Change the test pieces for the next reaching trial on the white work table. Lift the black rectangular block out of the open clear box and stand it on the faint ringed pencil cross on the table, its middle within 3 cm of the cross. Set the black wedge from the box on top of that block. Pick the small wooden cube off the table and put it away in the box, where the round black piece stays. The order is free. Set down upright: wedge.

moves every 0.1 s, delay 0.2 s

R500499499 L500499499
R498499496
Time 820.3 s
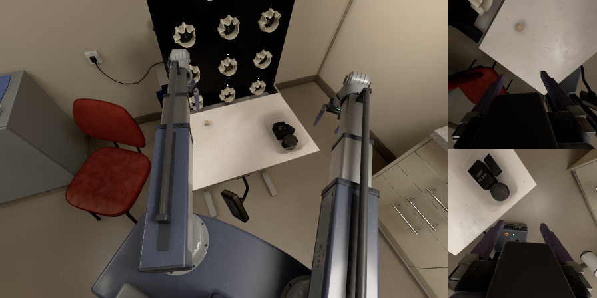C557 R611675391500600500590500456080e602612368 L459675426500600500590500456080e461612401

R494499485
R489499473
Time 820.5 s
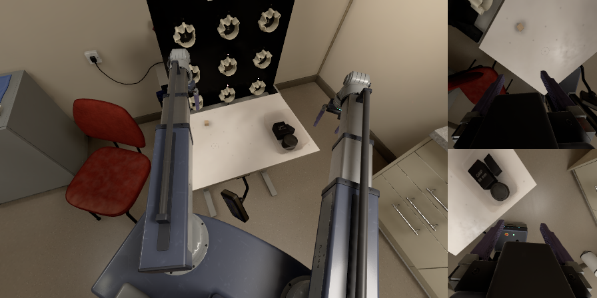C557 R611675391500600500590500456080e602612368 L459675426500600500590500456080e461612401

R489499473
R493499484
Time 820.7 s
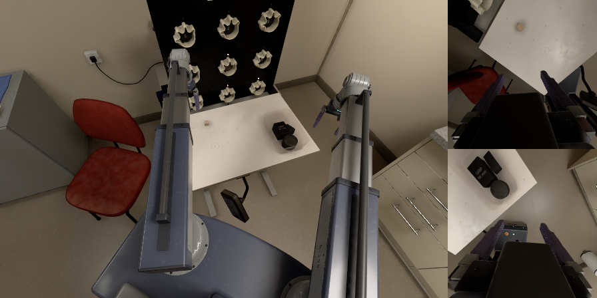C557 R610675387500600500590500456080e601612366 L459675426500600500590500456080e461612401

hold
hold
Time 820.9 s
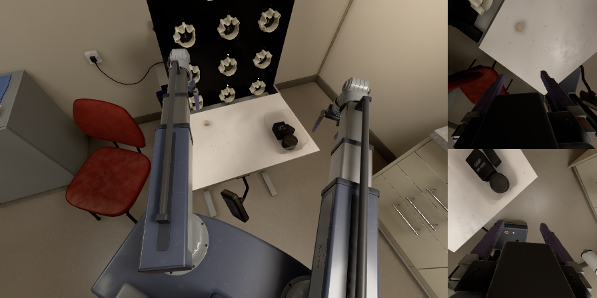C557 R607675382500600500590500456080e598612360 L459675426500600500590500456080e461612401

hold
hold
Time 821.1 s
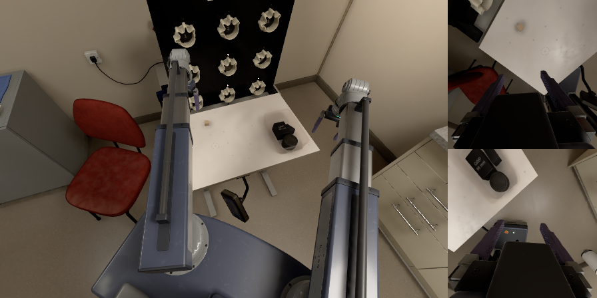C557 R607675382500600500590500456080e598612359 L459675426500600500590500456080e461612401

hold
hold
R501499498
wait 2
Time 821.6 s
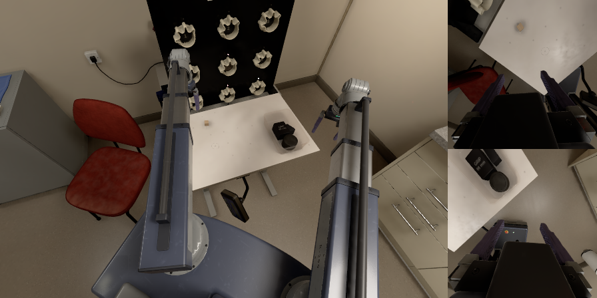C557 R607675382500600500590500456080e598612359 L459675426500600500590500456080e461612401

hold
L501499500
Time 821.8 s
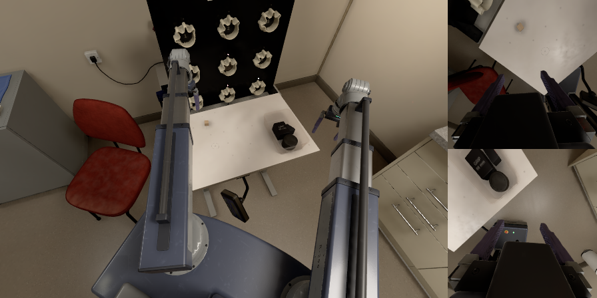C557 R607675382500600500590500456080e598612359 L459675426500600500590500456080e461612401

L504499501500499500500
L511499505500498500500
L522499510500496500500
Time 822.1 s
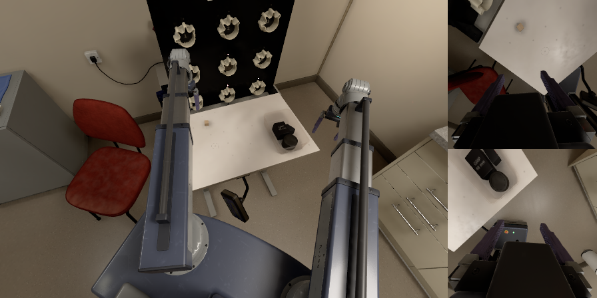C557 R607675382500600500590500456080e598612359 L459675426500600500590500456080e461612401

L534499516500493500500
L547499520500490500500
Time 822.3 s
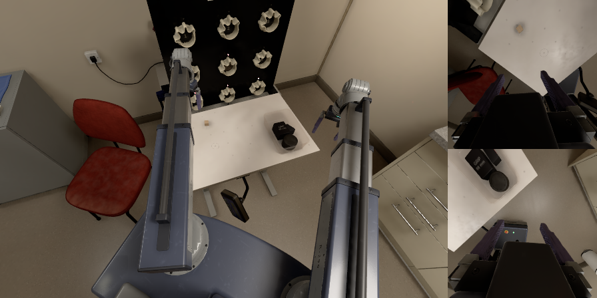C557 R607675382500600500590500456080e598612359 L462675428500600500590500457080e462612402

L559499523500488500500
L571499524500487500500
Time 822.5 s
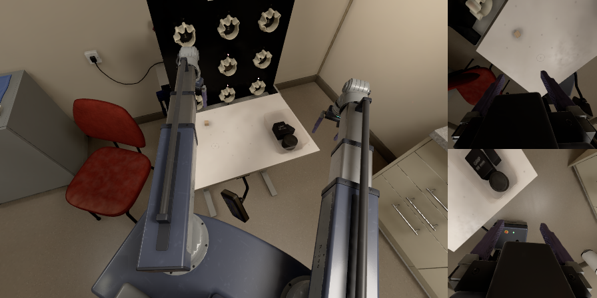C557 R607675382500600500590500456080e598612359 L469675431500600500593500463080e468612405

L581499523500486500500
L590499520501484500500
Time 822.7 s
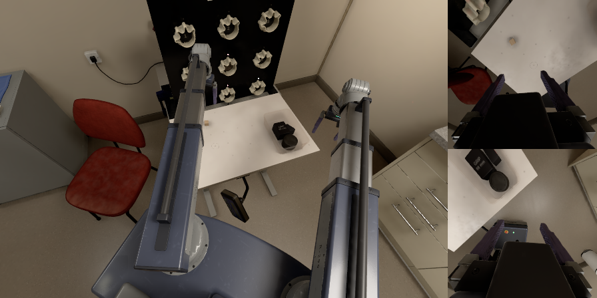C557 R607675382500600500590500456080e598612359 L482675436500600500596500471080e477612410

L596499516501483499500
L600499510500483499500
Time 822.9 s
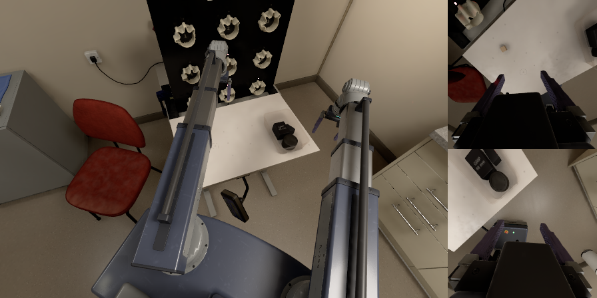C557 R607675382500600500590500456080e598612359 L499675441499600499598501481080e491612415

L599499504500484499500
L598499498500485500500
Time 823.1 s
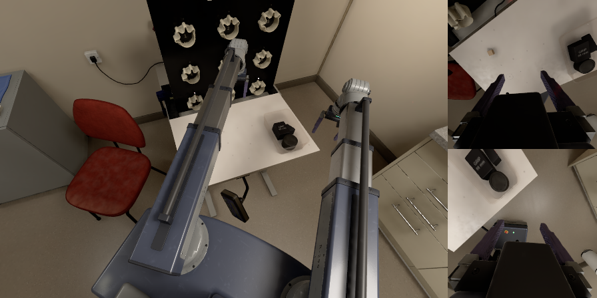C557 R607675382500600500590500456080e598612358 L514675443499600500599501490080e508612419

L593499493500485499500
L583499490500486499500
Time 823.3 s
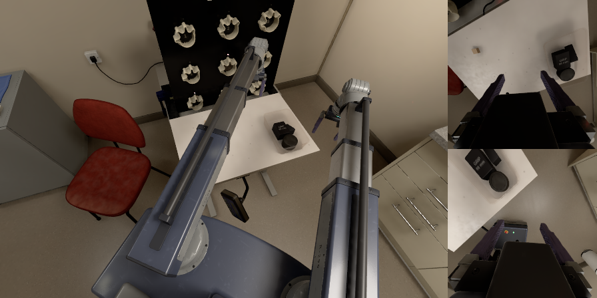C557 R607675382500600500590500456080e598612358 L539675444499600500600501504080e525612421

L572499488501488499500
L560499488501491500500
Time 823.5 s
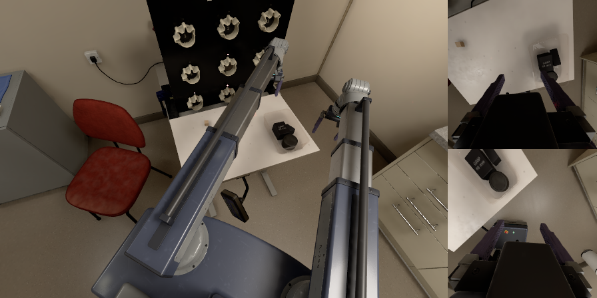C557 R607675382500600500590500456080e598612359 L557675443499600499599501514080e542612421

L545499489500493499500
L528499492500496499500
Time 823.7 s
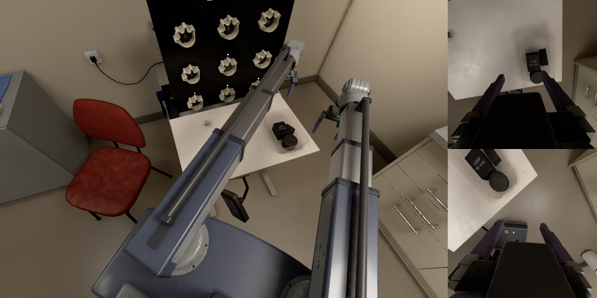C557 R607675382500600500590500456080e598612359 L572675440499600500598501522080e556612419

L513499496500498499500
hold
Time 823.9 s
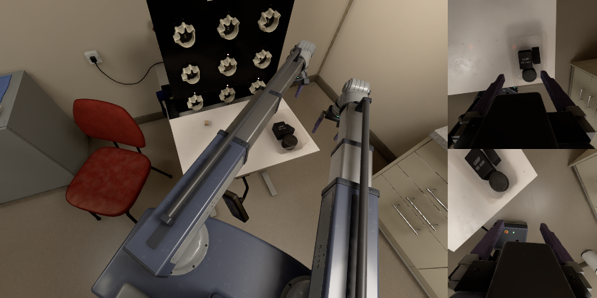C557 R607675382500600500590500456080e598612359 L580675438500600500596500526080e565612417

hold
L499499499
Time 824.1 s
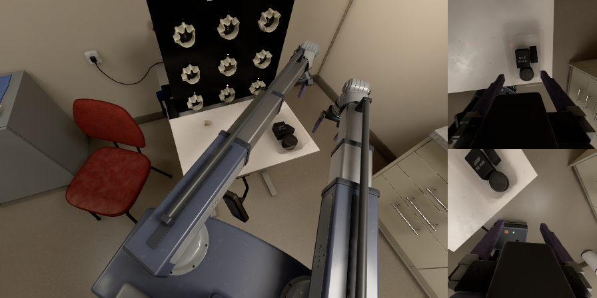C557 R607675382500600500590500456080e598612359 L582675438500600500596500527080e568612417

R499500500 L500500499
R499505499e500506500 L500505499e500506500
R499511499e500512500 L499511500e500512501
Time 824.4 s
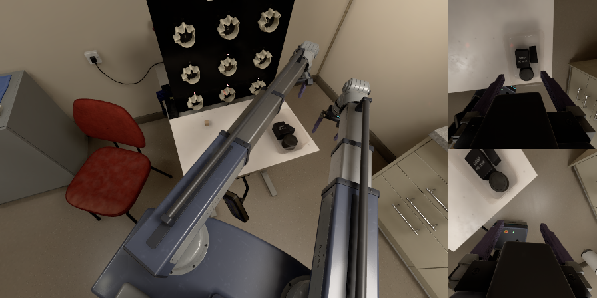C557 R607675382500600500590500456080e598612358 L582675438500600500596500527080e568612417

R500518499e500519500 L499518500e500519501
R500523500e500522500 L499523500e500522500
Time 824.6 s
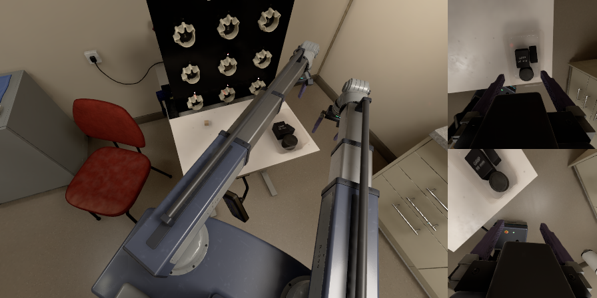C557 R607675382500600500590500456080e598612359 L582675438500600500596500527080e568612417

R500528500e500524500 L500528499e501524500
R500529499e500524500 L500529499e501524500
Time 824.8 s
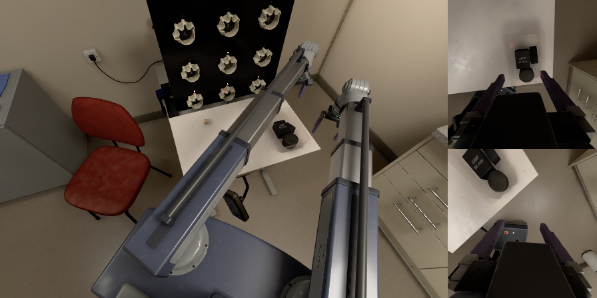C557 R607675382500600500590500456080e598612359 L582675438500600500596500527080e568612417

R499529499e500523500 L500529499e501523500
R499528499e500524500 L499528499e500524500
